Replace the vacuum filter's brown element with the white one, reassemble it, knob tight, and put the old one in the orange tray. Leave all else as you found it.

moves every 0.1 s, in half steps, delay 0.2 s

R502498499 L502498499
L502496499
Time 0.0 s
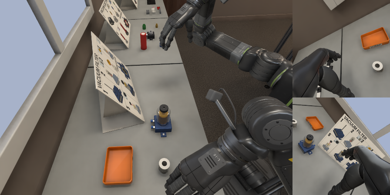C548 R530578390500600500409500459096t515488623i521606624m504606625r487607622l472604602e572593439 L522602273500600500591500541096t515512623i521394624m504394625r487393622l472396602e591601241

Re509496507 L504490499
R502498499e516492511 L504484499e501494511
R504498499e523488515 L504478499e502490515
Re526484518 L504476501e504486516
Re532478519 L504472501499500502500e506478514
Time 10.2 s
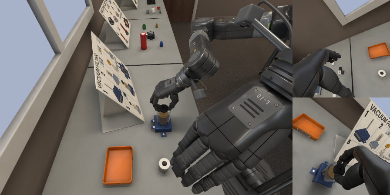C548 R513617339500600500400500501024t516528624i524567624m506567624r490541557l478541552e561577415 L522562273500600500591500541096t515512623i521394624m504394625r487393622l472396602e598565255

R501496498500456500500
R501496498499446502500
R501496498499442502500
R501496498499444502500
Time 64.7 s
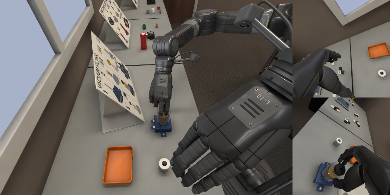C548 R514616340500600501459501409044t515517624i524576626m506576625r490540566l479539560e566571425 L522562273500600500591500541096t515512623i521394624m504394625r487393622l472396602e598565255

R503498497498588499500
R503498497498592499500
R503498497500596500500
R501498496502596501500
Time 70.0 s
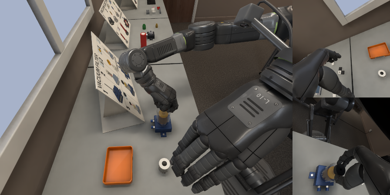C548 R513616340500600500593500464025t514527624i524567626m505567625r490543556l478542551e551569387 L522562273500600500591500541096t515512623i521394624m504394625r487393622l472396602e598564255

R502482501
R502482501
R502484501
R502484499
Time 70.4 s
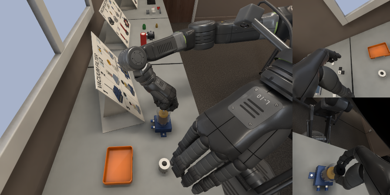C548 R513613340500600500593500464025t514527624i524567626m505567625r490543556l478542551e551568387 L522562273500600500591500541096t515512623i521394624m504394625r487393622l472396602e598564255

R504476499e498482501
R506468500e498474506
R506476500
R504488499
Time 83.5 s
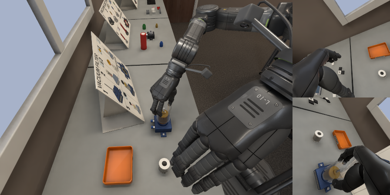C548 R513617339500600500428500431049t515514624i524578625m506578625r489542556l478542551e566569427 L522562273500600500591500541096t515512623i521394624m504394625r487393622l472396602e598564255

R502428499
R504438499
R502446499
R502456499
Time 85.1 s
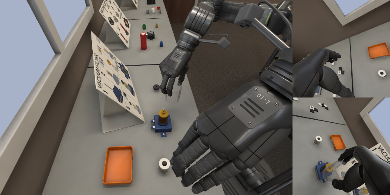C548 R524597347500600500428499431049t515514624i524578625m506578625r489542556l478542551e574562436 L522562273500600500591500541096t515512623i521394624m504394625r487393622l472396602e598564255

R546542529
R542546528
R531548521
R522550517
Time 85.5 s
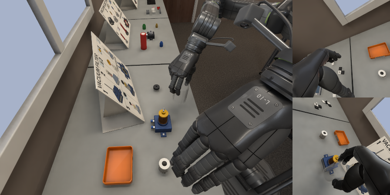C548 R533605354500600499428499431049t515514624i524578625m506578625r489542556l478542551e582561444 L522562273500600500591500541096t515512623i521394624m504394625r487393622l472396602e598564255

R514552510
R507552504
R504556501
R504556501
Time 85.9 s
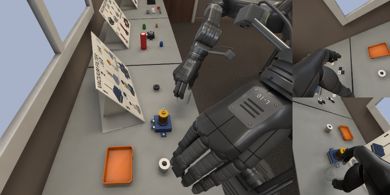C548 R536618357500600500428500431049t515514624i524578625m506578625r489542556l478542551e585562446 L522562273500600500591500541096t515512623i521394624m504394625r487393622l472396602e598564255

R506548502
R506538500
R505526497
R503514497
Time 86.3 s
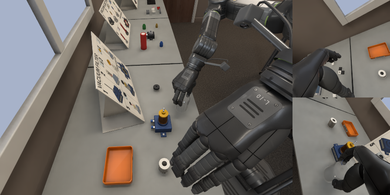C548 R537628357500600500428500431049t515514624i524578625m506578625r489542556l478542551e585564445 L522562273500600500591500541096t515512623i521394624m504394625r487393622l472396602e598564255

R502508499
R502504501
R504502499
R504502499
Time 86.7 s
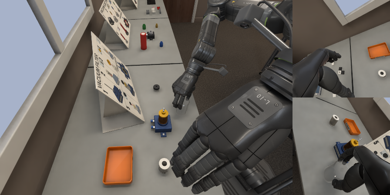C548 R537632357500600500428500431049t515514624i524578625m506578625r489542556l478542551e584565445 L522562273500600500591500541096t515512623i521394624m504394625r487393622l472396602e598564255

hold
hold
hold
Rt501511499i499494500m500495499
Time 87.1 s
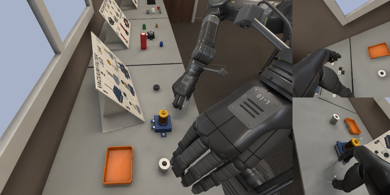C548 R537632357500600500428500431049t515514624i524578625m506578625r489542556l478542551e584565445 L522562273500600500591500541096t515512623i521394624m504394625r487393622l472396602e598564255

Rt501500500i500499500m500499500
Rt500499500i500501500m500501500
Rt500499500i500502500m500502500
Rt500499500i500503500m500503500
Rt500498500i500503500m500503500
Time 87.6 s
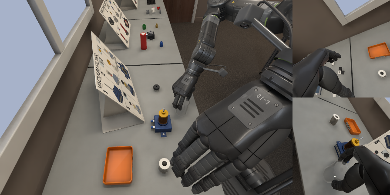C548 R537632357500600500428500431053t516511625i524579625m506580625r489542556l478542551e584565445 L522562273500600500591500541096t515512623i521394624m504394625r487393622l472396602e598564255

Rt500493500i500508500m500508500r500500503l501499503
Rr500499504
Rt499496500r500498507l501498506
hold
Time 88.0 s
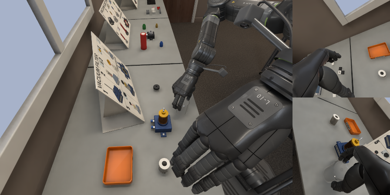C548 R537632357500600500428500431066t516506625i524587626m506587625r490542559l478541553e584565445 L522562273500600500591500541096t515512623i521394624m504394625r487393622l472396602e598564255

R502488499r500500504l500500503
R501470498r500500502l500500502
R501454498r500500502
R500448500
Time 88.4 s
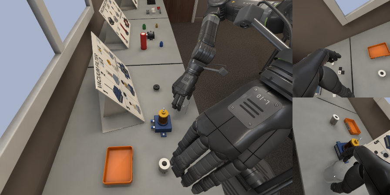C548 R537628357500600499428500431068t515505625i524588626m506588625r490540564l478539558e585565445 L522562273500600500591500541096t515512623i521394624m504394625r487393622l472396602e598564255

R502460501r500500501l501500501
hold
R502494499
hold
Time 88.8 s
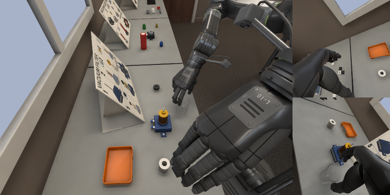C548 R537622357500600500428500431068t515505625i524588626m506588625r490540566l479539559e585563446 L522562273500600500591500541096t515512623i521394624m504394625r487393622l472396602e598564255

hold
R492472492t500504500i500496500m500496500e491490495
R484448483e484494489
R478444475t500501500i499500500m500499500e476496483
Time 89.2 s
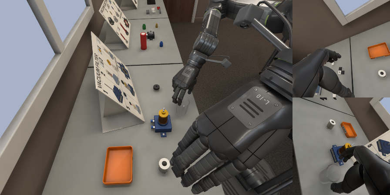C548 R535619356500600500428499431064t515507625i524586626m506586625r490540566l479539559e585562446 L522562273500600500591500541096t515512623i521394624m504394625r487393622l472396602e598565255

R476456475t500508500i499497500m500496500r500500499l500500499e473504478
R471466476t500501500i500499500m500499500r500500501l500500501e473506478
R470480475t500507500i500495500m500496500r500500499l500500499e471508476
R463490469t500499500i500499500m500499500r500500501l500500501e465510468
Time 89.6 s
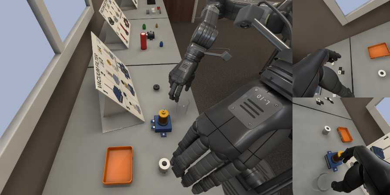C548 R530611352500600500428500431057t515512625i523584626m506583625r490540565l479539559e579562441 L522562273500600500591500541096t515512623i521394624m504394625r487393622l472396602e598564255

R454498462t500505500i500498500m500497500r500500499l501500500e459510460
R447502458t500498500i500501500m500501500r500500501l500500501
R445506458m500501500
R456506465m500501500
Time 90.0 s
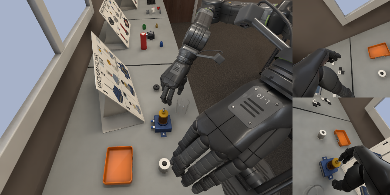C548 R519611344500600500428500431054t515513625i523582626m506582625r490540566l479539560e571565433 L522562273500600500591500541096t515512623i521394624m504394625r487393622l472396602e598565255

R471510476t500500499i500499500m500499500
R489512489t500501500
R499514498
R502518501
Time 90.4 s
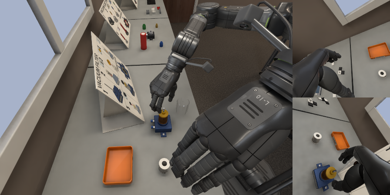C548 R513613339500600500428500431055t515512624i523582626m506582625r490540566l478539560e566567427 L522562273500600500591500541096t515512623i521394624m504394625r487393622l472396602e598565255

R502522499
R503526497
R503528497
R503532497
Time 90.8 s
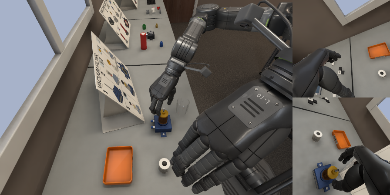C548 R513618339500600500428500431054t515513625i523581626m506581625r490540566l478539560e566569426 L522562273500600500591500541096t515512623i521394624m504394625r487393622l472396602e598565255

R502534499
R502538499
R502538499
R504524499
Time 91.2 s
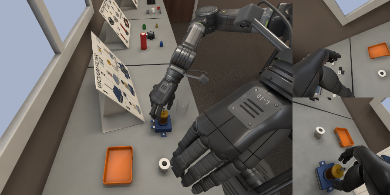C548 R513626339500600500428500431054t515513625i523581626m506581625r490540566l478539560e566572426 L522562273500600500591500541096t515512623i521394624m504394625r487393622l472396602e598565255

hold
hold
hold
Rt500504500i500495500m500495500
R504498501
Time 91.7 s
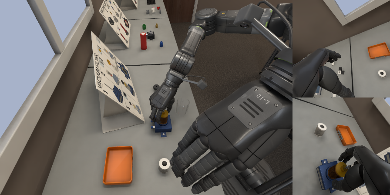C548 R513629339500600500428500431054t515513625i523581626m506581625r490540566l478539560e567573426 L522562273500600500591500541096t515512623i521394624m504394625r487393622l472396602e598565255

Rt500501500i500499500m500499500
Rt500506499i500497499m500498499r500500499l501500499
Rt500501500i500497500m500498500r501500500l501500500
Rt500504500i500495500m500496500
Rt500504500i500496500m500496500
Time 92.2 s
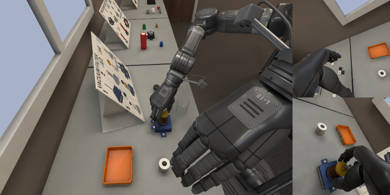C548 R513629339500600500428500431044t515518624i523576625m506577625r490540566l479539559e567573426 L522562273500600500591500541096t515512623i521394624m504394625r487393622l472396602e598565255

Ri500495500m500496500r499500500
Rt500504500i500495500m500496500r499500500
Rt500504500i500495500m500496500
Rt500499500i500501500m500496500
